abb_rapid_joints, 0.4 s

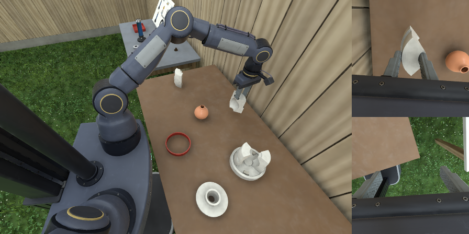R joints 19 8 -6 98 -19 66 -19, 375 -424 256, 0 0 -100, 0 -100 0, 110. L joints 21 54 28 58 -44 75 -61, 614 312 149, 0 0 -100, -94 -33 0, 34. Torso joints 585. Base. Camera 265 -208 681, 4 61 -79, 100 -8 -2
T_ROB_R: MoveAbsJ [19.3,7.7,-6.4,98.4,-18.8,66.1,-19.1], vmax, fine, tool0;
T_ROB_R: g_MoveTo 110.0;
T_ROB_L: MoveAbsJ [20.8,53.5,27.9,58.2,-44.0,75.4,-61.3], vmax, fine, tool0;
T_ROB_L: g_MoveTo 34.4;
Set_torso [585.1];
Set_base [0.0,0.0,0.0];

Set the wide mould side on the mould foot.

T_ROB_L: MoveAbsJ [13.7,55.6,24.9,57.2,-42.1,74.9,-42.4], vmax, fine, tool0;
T_ROB_L: g_MoveTo 28.5;
Set_base [0.2,0.0,0.0];
